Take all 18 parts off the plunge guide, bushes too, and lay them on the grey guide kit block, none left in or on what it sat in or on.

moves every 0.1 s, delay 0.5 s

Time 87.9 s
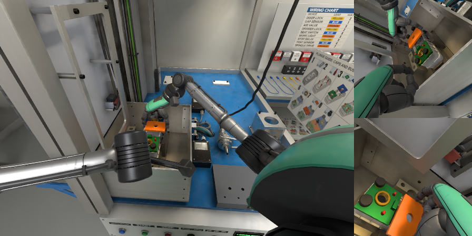C537 R485611381499600498401499514054t515499625i515592625m506544563r490542556l478541552e559584317 L472600323465594501500501400000t533422595i529390621m505460564r490463559l478462554e413543258 E464536

R551497482496508501500 L494508542504516509500e513531502
R551500484498512501500e530506465 L493509542505516509500e515528502
R550501487499516500500e522512462 L493510541505516510500e517517504
R549504488500518499500 L494509540504515509500
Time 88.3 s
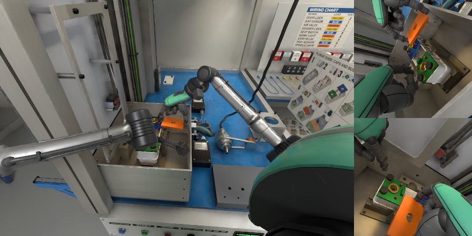C536 R505602372496600494403498525055t515499625i515592625m506545563r490543556l478542551e578583310 L471603343457590509482501402000t533422595i529390621m505460564r490463559l478462554e420546262 E464536

R550507489500518498500 L494507538504515508500e521506506
R548512491500519498500 L495506533504513507500e520509504
R544516492500519498500 L496505526504510506500e519507504
R542520491499519497500 L497505519503508505500
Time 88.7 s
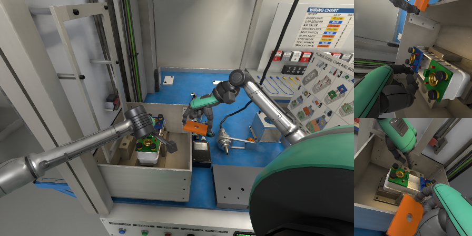C536 R526602365493599492409497542055t515499625i515592625m506545563r490543556l478542551e591586294 L468607362449582524460502408000t533422595i529390621m505460564r490463559l478462554e427557264 E464536

R542522491499519497500 L497502514502506503500
R543524491500519498500 L499501507
R543524491500519498500
R543524491500519497500
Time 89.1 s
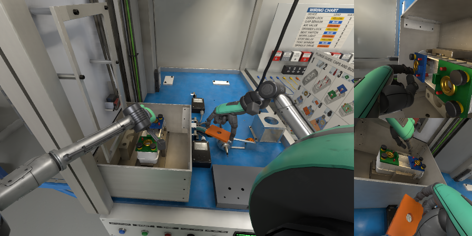C536 R546606361493600496424497565055t515499625i515592625m506545563r490543556l478542551e594592277 L466610377446575537444500417000t533422595i529390621m505460564r490463559l478462554e437559266 E464536

R543524491500519497500
R543524491500519498500
R543524492500519498500
R542524492501518498500
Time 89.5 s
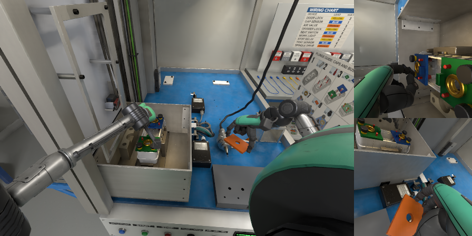C536 R565616357494600497446499584055t515499625i515592625m506545563r490543556l478542551e593596261 L465611381446573541440500420000t533422595i529390621m505460564r490463559l478462554e441559267 E464536

R541523491501518498500
R539521491500517498500
R534520493500516498500
R526517495500513498500
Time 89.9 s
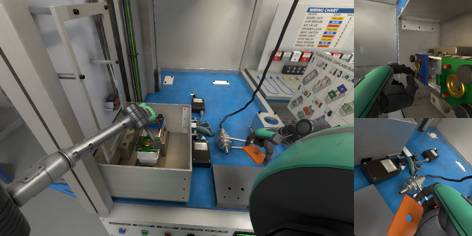C536 R584626353496600498472500596055t515499625i515592625m506545563r490543556l478542551e589598250 L465611381446573541440500420000t533422595i529390621m505460564r490463559l478462554e440559267 E464536

R517515496500510498500
R511515498
R506516499500502500500
R503517499
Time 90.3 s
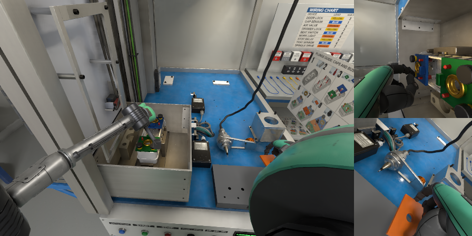C536 R601636349498600500497500600055t515499625i515592625m506545563r490543556l478542551e585600245 L465611381446573541440500420000t533422595i529390621m505460564r490463559l478462554e440559267 E464536

R501517500
R500515500
R500513500
R499507500
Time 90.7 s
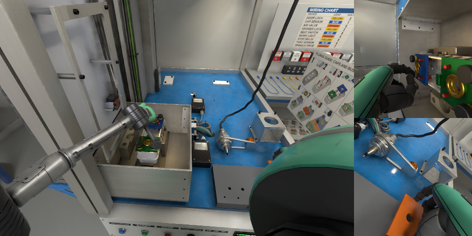C536 R606643348499600500507500600055t515499625i515592625m506545563r490543556l478542551e583601244 L465611381446573541440500420000t533422595i529390621m505460564r490463559l478462554e440559267 E464536

R499502500
hold
hold
R500499499t501509501i500490501
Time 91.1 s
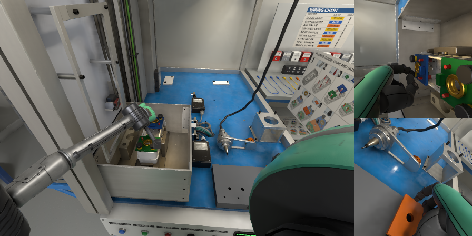C536 R607650348499600500507500600055t515499625i515592625m506545563r490543556l478542551e582602244 L465611381446573541440500420000t533422595i529390621m505460564r490463559l478462554e440559267 E464536

Rt500499500i500499500
R500498500i500501500
R500496500t499499500i500502500
R500489500t500499500i500502500
R500482500t500498500i500502500
R500477500t500494500i500508500m500499504r500500503l500499503
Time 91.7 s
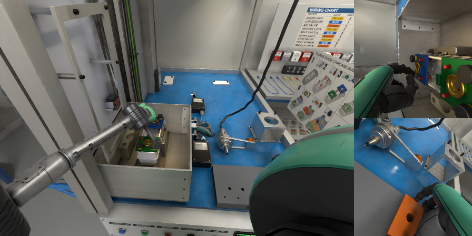C536 R607650348500600500507500600056t515498625i515593625m506545563r490543556l478542551e582602244 L465611381446573541440500420000t533422595i529390621m505460564r490463559l478462554e440559267 E464536

R500476500t500496500m500498507r500499503
R500483500m500498507r500498507l501498506
Rm500500506r500499504l500499503
Rm500500505r500500504l500500503
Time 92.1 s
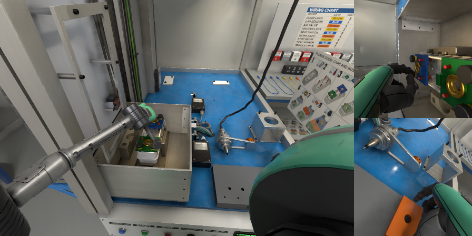C536 R607646348500600500507500600060t515496624i515595625m506545563r490543556l478542551e583602244 L465611381446573541440500420000t533422595i529390621m505460564r490463559l478462554e440559267 E464536

Ri500499500r500500502l500500502
R499499500t500503500i500494501m500500502r500499504l501499503 L499500500
R492495501501497500500t500508500i500489501 L499505503
R483491503501493500500t500511499i500486495 L500510504
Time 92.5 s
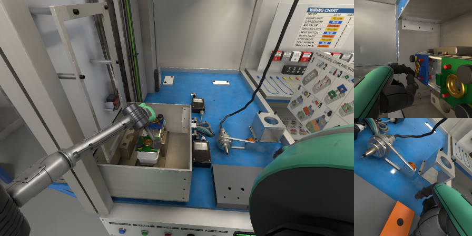C536 R607639348500600500507500600066t515492624i515603624m506543571r490541562l478540556e584601244 L465611381446573541440500420000t533422595i529390621m505460564r490463559l478462554e440559267 E464536

R473485505500489501500t500511496i500488492 L501511503500501501500
R464479507500486502500t500511490i501489485 L500510502
R457475509500484503500t501512484i501491487 L499509502
R453474509500482503500t501509486i501497492 L499509501
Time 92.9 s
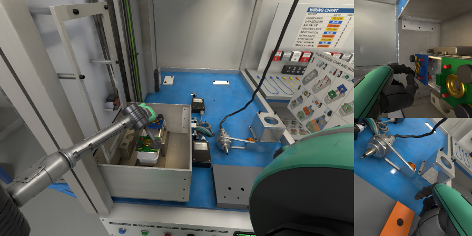C536 R605638348500600500505500600059t515496625i515596625m506543574r490540566l479539559e584601244 L465611381446573541440500420000t533422595i529390621m505460564r490463559l478462554e442560267 E464536

R452473510501482503500t500504492i500498497 L499510500
R452473510500482504500t499500500i500500499 L498511500i503501500
R452474511500482504500t500504500i501495498m500500498r500500498l500500499 L497510501i503502500
R452474512500481503500t500501499i500499500m500501500r499500500l500500501 L497508501498499501500i507503501
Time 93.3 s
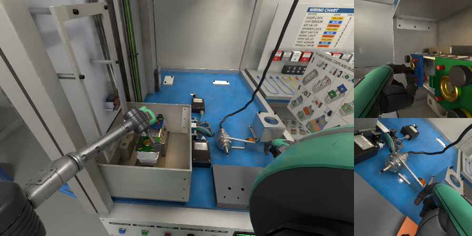C536 R590630351497600500485499599034t516512615i516579611m506543574r490540566l479539559e587599246 L465616382445573541439500421000t533422595i528390621m505460564r490463559l478462554e446561267 E464536

R452474512500482503500m500500501
R452474511500482503500t500499499m500500501r500500501l500500501 Li508504502
R451476511500481503500 Li508504501
R451479511500481504500 L498506499i508505501
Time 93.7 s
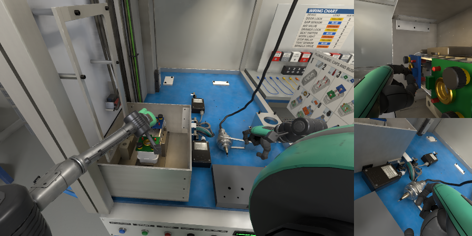C536 R569618356493600500459497591029t516516608i516576607m506543574r490540566l479539559e590598257 L466618383447573543439502421000t533422595i524387620m505460564r490463559l478462554e447563268 E464536

R450485512500482504500 Li507505502
R448492513500483503500
R447499516500483503500 Li508505502
R447503520501483502500e481491541 Li508506502
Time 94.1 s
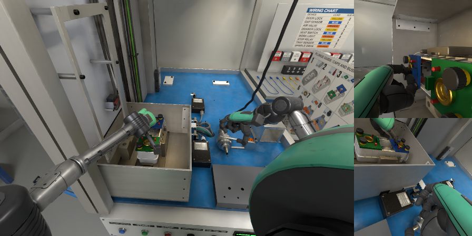C536 R548607360490599497435495576028t516517607i516576608m506544574r490540566l478539560e593595273 L465618383447573543439503421000t533422595i525388620m505460564r490463559l478462554e446563268 E464536

R450505527505484498500e475491542
R453505534509486496500 Li509507502
R458507538511487495500
R462508540512487494500 Li510507502
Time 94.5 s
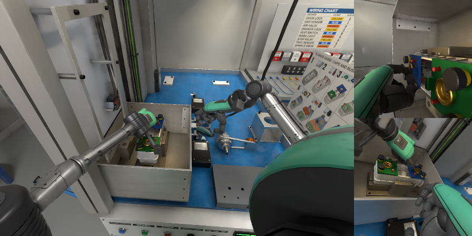C536 R526603366487599494417493556028t516517607i516576608m506544574r490540566l478539560e590590291 L466618383447573543439503421000t533422595i525388621m505460564r490463559l478462554e446563268 E464536

R468510539512486494500
R473512538513486495500 Li510508502
R477514534513487496500 Li511508502
R478515529512488497500
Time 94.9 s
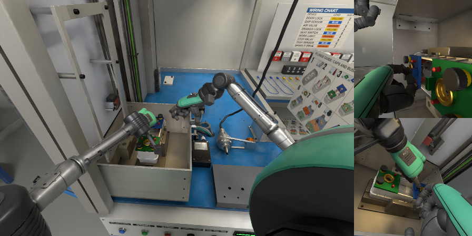C536 R506606379494600501406495535028t516517607i516576608m506544574r490540566l478539560e578585309 L466617383447573543439503421000t533422595i526389621m505460564r490463559l478462554e446563267 E464536

R475517520508493498500 Li511509502
R472518512
R476515505 Li511509502
R483510502
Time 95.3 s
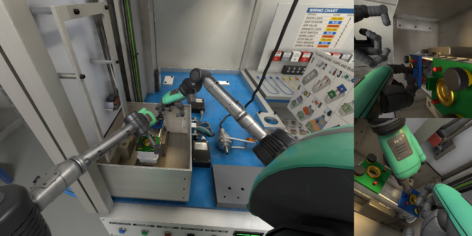C536 R495610395501598517401499514028t516517607i516576608m506544574r490540566l478539560e562581319 L466617383447573543439503420000t533422595i527389621m505460564r490463559l478462554e446563267 E464536

R491506501 Li511509503
R496503501 Li511510503
hold
hold
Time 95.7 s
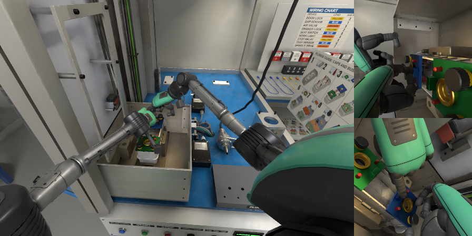C536 R485617401502597524400500508028t516517607i516576608m506544574r490540566l478539560e552581322 L466617384447573544440504420000t533422595i528389621m505460564r490463559l478462554e446563267 E464536

hold
hold
R500501502
Li511510502
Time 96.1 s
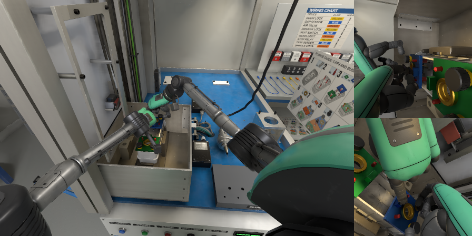C536 R482618401502597524400500508028t516517607i516576608m506544574r490540566l478539560e550581322 L466617384447573544440504420000t533422595i528389621m505460564r490463559l478462554e446563268 E464536

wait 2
R495505503500499500500 Li511510502
R491510505
R490513505
R492513504499500500500 Li511511502
R495512502
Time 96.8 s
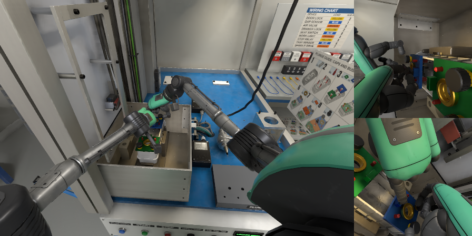C536 R482618402502597524400500508028t516517607i516576608m506544574r490540566l478539560e549581322 L466617384447573544440504420000t533422595i529390621m505460564r490463559l478462554e446563267 E464536

R497510502
hold
R500502501
hold
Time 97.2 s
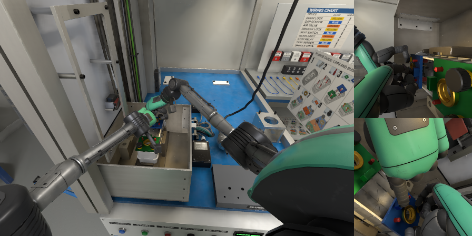C536 R479623403502597524400500507028t516517607i516576608m506544574r490540566l478539560e545580322 L466617384447573544440504420000t533422595i529390621m505460564r490463559l478462554e447562267 E464536

hold
Rt501505500i501495501
Li511512503
Ri501495500
Rt500502500i500495500
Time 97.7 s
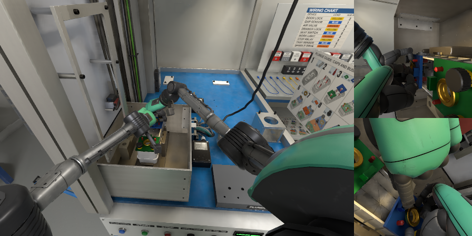C536 R478625404501597524400500507028t516517607i516576607m506544574r490540566l478539560e543581322 L465617384447573543440504420000t533422595i529389621m505460564r490463559l478462554e447563268 E464536

Rt499499500i500495500
Rt500498500i500499500 Li510512503
Rt500508498i501492497m500500498r500500498l501500498
Rt502518494i503484492m500500497r500500497l501500497 Li510513503
R501502501t502524491i504478488m500500497r500500497
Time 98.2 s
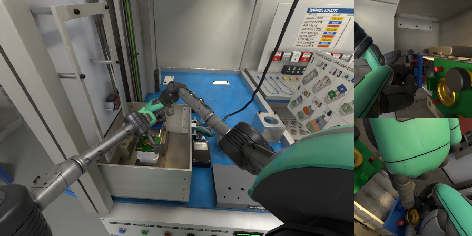C536 R478625404501597524400500507020t517522607i517570607m506544574r490540566l478539560e543581322 L466617384447573543440504420000t533422595i529389621m505460564r490463559l478462554e447563268 E464536

Rm500500497r500500497l501500497
R500501500t502524490i503476487m500500497r500500497
R500499499m500500497r500500497l501500498
R500497500t501525489m500500497r500500497l500500498
R501494502t504524488m500500497l500500498
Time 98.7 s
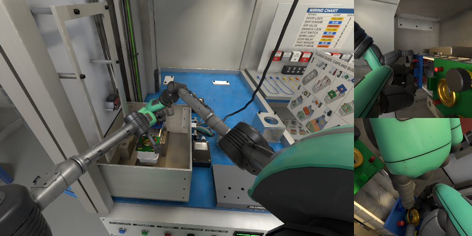C536 R478625404502597524400500507018t517523606i519569607m506544571r490540564l479539557e543580322 L466617384447573544440504420000t533422595i529390621m505460564r490463559l478462554e447562268 E464536

R501491503m500500497r500501497l500500498
R500491502
R500492502t501524488i504475485m500501497l500501499
R500493501
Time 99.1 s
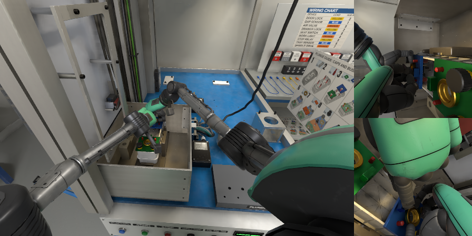C536 R478625403502597523400500507018t515524608i519569608m506544568r490540560l479539555e544581322 L466617384447573544440504420000t533422595i529390621m505460564r490463559l478462554e447562268 E464536

R500494501r499501499l500501499 Li510511503
hold
hold
Rr500502499l500501499 Li510510502
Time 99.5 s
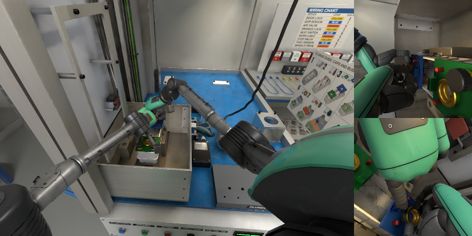C536 R478621404502597524400500507018t519524607i518569608m506544564r491540558l479539553e544580323 L466617384447573544440504420000t533422595i529391621m505460564r490463559l478462554e446562267 E464536

hold
R501497501t500520490i502479488l500501499
R503490501t499517493i501482491
R510485501t499515493i500484492
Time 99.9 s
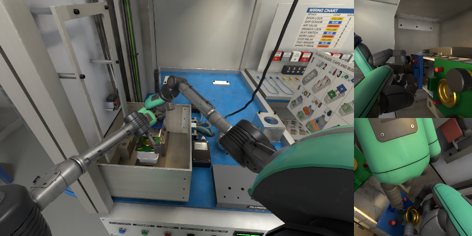C536 R478620404502597524400500507018t519524607i519569608m506545563r490542556l478541551e544579323 L466617384447573544440504420000t533422595i529391622m505460564r490463559l478462554e446562267 E464536

R522484501t499513494i500486493
R531484494498501501500t500511495i503487494 Li509510502
R535484483495503502500
R534486472491506503500t499510496i502488495
R530489463488508504500t499509496
R529492458486508504500i501489495 L498505498496501503500
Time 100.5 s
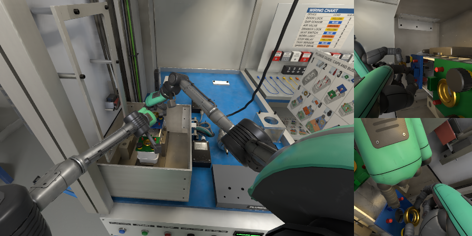C536 R482615403502597524400500507018t518524607i517569608m506545563r490543556l478542551e549579323 L466617384447573544440504420000t533422595i529390622m505460564r490463559l478462554e447563267 E464536

R533495459487508504500 L499497501497503504500i509510502
R537498463488508505500 L499488501
R541499465489507505500t499508497 L500480499498502503500i507508501
R544499469492509503500e533505465 L501478494498500501500i503505501
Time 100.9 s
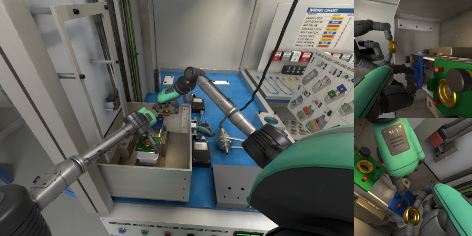C536 R496608394499599516401497514018t518524607i517569608m506545563r490543556l478542551e566582317 L466617384447573544440504420000t533422595i529391621m505460564r490463559l478462554e446562267 E464536

R546500475495512501500 L501483489497496497500i494493499
R548502483498515499500 L501492484495492494500i491491499
R550504490501517498500 L502500479494490492500i492493498
R550508493502518496500 L502502475494488490500i496497499
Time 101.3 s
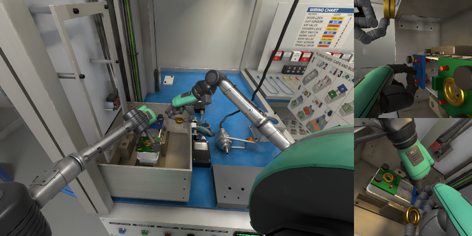C537 R510606375492600499404493527018t518524607i517569608m506545563r490543556l478542551e584584303 L465613384446572544438501421000t533422595i537398623m505460564r490463559l478462554e445560267 E464536

R548512494501518495500 L502503473494487489500
R545514494501518495500 L503503472493486489500
R545518494501519495500 L503503472493486489500
R546520494500519494500 L503503473493486488500e485499495
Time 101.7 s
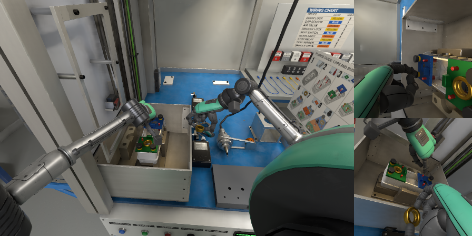C536 R530606366490599497411493545018t517523607i517569608m506545563r490543556l478542551e593588287 L466608379448577536444501417000t533422595i531392622m505460564r490463559l478462554e438559267 E464536

R546521494500519494500 L502504473493487488500e484494496
R546521494501519494500 L502504473493487489500e486498495
R546521494501519494500 L502503474493487490500e488500494
R546521494501518495500 L502504476494488491500e488498495
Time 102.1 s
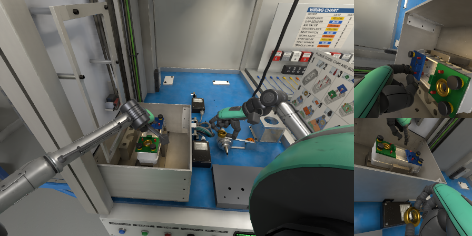C536 R550611363496600502426496567018t517523607i517569608m506545563r490543556l478542551e596592271 L468610366456588519461500408000t533422595i529390621m505460564r490463559l478462554e431562264 E464536

R546521494501518495500 L501503480495490492500e489496496
R546522494501519494500 L501503485495493493500
R546521494501519494500 L501501489496495495500
R546521494501519495500 L501501493498496497500
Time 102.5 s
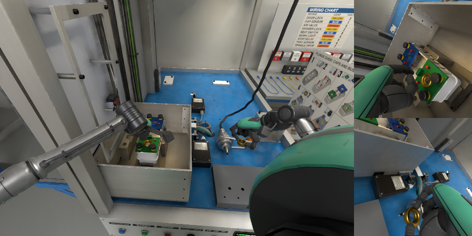C536 R570620360505600503447500585018t517523607i517569608m506545563r490543556l478542551e595594259 L469612354469595503480496402000t533422595i529390621m505460564r490463559l478462554e424561262 E464536

R546521494501519495500
R544520494501518495500
R541519495501517495500
R534517496501514495500
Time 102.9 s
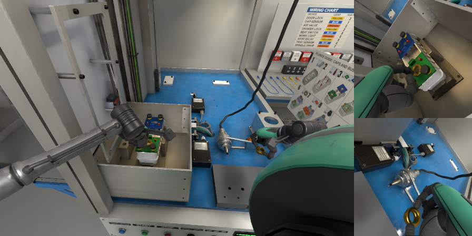C536 R590629357513599502472502596018t517523607i517569608m506545563r490543556l478542551e592596251 L470613346480598492492491401000t533422595i529390621m505460564r490463559l478462554e420561260 E464536

R524516497500512496500
R516515498500508497500
R510516498
R505517498
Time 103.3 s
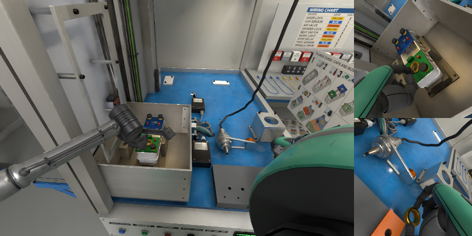C536 R610637354519598499499501600018t517523607i517569608m506545563r490543556l478542551e589598248 L470613344482598491495490401000t533422595i529390621m505460564r490463559l478462554e420561260 E464536

R502517499500501500500
R500516500
R500515500
R500511500
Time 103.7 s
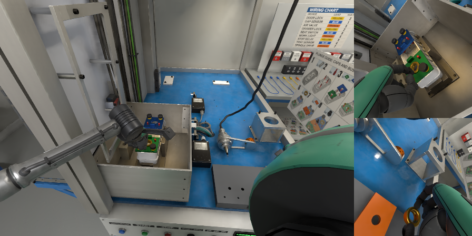C536 R620644353524597496514501599018t517523607i517569608m506545563r490543556l478542551e587600249 L470613344482598491495490401000t533422595i529390621m505460564r490463559l478462554e420561260 E464536

hold
hold
Rt499506498i502492496 L501506499
R500499500t500502499i501497499 L501512498
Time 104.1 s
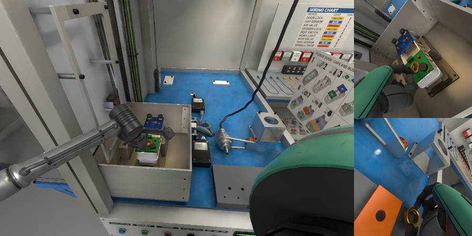C536 R621651353524597496515501599018t517523607i517569608m506545563r490543556l478542551e585601250 L470613344482598491495490401000t533422595i529390621m505460564r490463559l478462554e420561260 E464536

Rt500499500i500501500 L501513498
R500496500t500498500 L500511499
R500489500t500497500i499502500 L500510499
R498480500500499500500t500497500i500502500 L500509500
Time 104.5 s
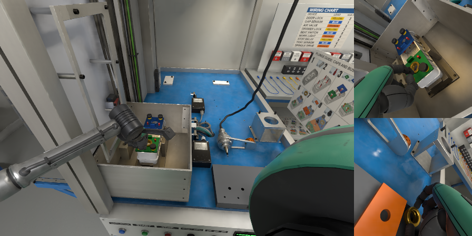C536 R621653353524597496515501599019t517523607i517569608m506545563r490543556l478542551e585601250 L470614344482598491495490401000t533422595i529390621m505460564r490463559l478462554e420561260 E464536

R490472501500497501500t499495500i499507500m500499505r500499502l500499501 L500508500
R480468503500494503500t499497500m500499506r500498506l501498505 L499510499
R467470505500490504500i499504499m500500506r500499504l500499504 L498510500
R456475507499486505500m500500506r500499503l501499506 L498510500i502500500
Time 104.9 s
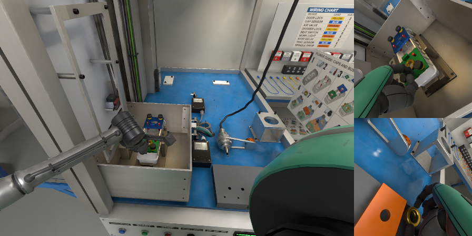C536 R621652352524597496515501599021t517522607i517570608m506545563r490543556l478542551e586601249 L470619344482598491495490401000t533422595i529390621m505460564r490463559l478462554e421564259 E464536

R451479508498485506500m500500505r500498504
R450479508499485507500l501499504 L498509501496500501500i503501500
R449479508499484507500m500500502r500499503l500500502
R449479509499484507500l500500501 L499509500
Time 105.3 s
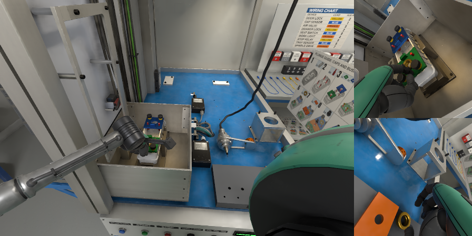C536 R615640354521598498508500600028t516517607i516577608m506544568r490541560l478540554e588599249 L470620344482598494494492400000t533422595i527390621m505460564r490463559l478462554e420565259 E464536

R450478509499485507500i500499500r500501501 Li502501501
R450478508499485507500r500501501 Li503502501
R450479509499485507500 Li503501501
R450479509499484507500
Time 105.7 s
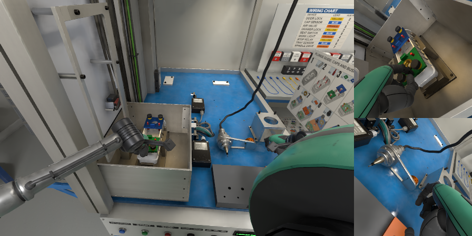C536 R594630357513599501486501599028t516517607i516577607m506544573r490539564l479539559e590598252 L470620345483598495494494400000t533422595i528390621m505460564r490463559l478462554e420565259 E464536

R450479509499484507500
R450479509499485507500
R450480509499485507500
R449483509498484507500 Li503501500
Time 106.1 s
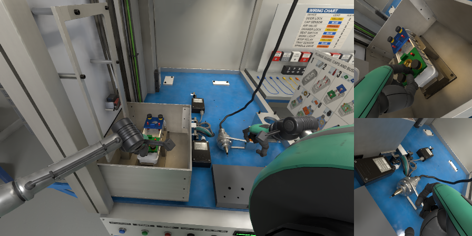C536 R571620360504600502464499593028t516517607i516576607m506544574r490540565l479539559e592597260 L470620344483598495494494400000t533422595i528390621m505460564r490463559l478462554e420565259 E464536

R447489509498484506500
R446493509497485506500
R446497508497485505500
R447499506498484503500 Li504501501
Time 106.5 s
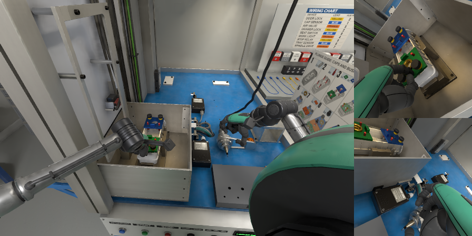C536 R549611363494600501443496582028t516517607i516576607m506544574r490540566l479539559e592596273 L470620344483598495494494400000t533422595i528390622m505460564r490463559l478462554e420565259 E464536

R449501504500483501500
R451502502501482499500e476495530
R453506500501482497500e472497528 Li504500500
R454511500502482497500
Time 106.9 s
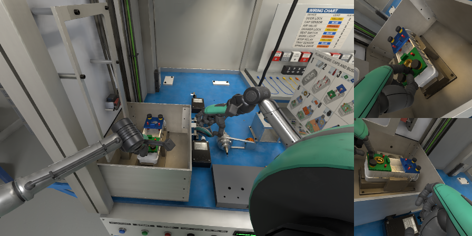C536 R526606366486599494426494567028t516517607i516576607m506544574r490540566l479539559e588593289 L470620344483598495494494400000t533422595i528390621m505460564r490463559l478462554e420565259 E464536

R457517500503482498500 L500509500
R460519500503482498500 Li503501500
R466519500502485498500
R472517500502488499500 Li503501499
